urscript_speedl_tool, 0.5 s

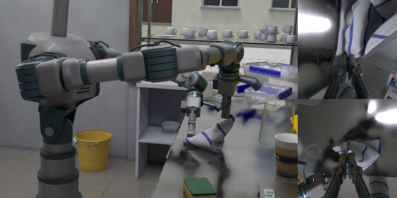R 268 382 1403, 4 97 24, -34 24 -91, 2. L 164 481 1489, -12 70 -71, -12 -72 -69, 2. Base. Camera 501, 1 24 97, 100 -3 0

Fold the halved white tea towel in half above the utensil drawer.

speedl(in_tool([0.022, -0.013, 0.045, -0.06, 0.01, 0.00]), a=5) # right
rq_move(255) # right
speedl(in_tool([0.000, 0.000, 0.000, 0.00, 0.00, 0.00]), a=5) # left
rq_move(252) # left
set_base([0.000, 0.000, 0.000])
